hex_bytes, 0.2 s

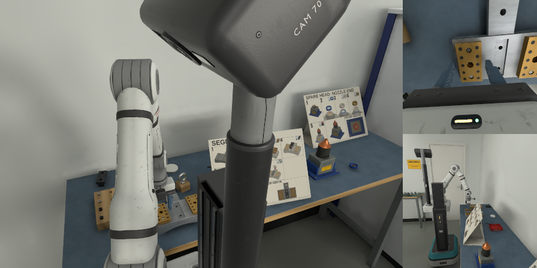R -156 731 769, 0 100 1, 93 0 37, 62. Base. Camera 806, 0 47 88, 100 0 0

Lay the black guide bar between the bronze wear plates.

89D7947717FD809825709800800800
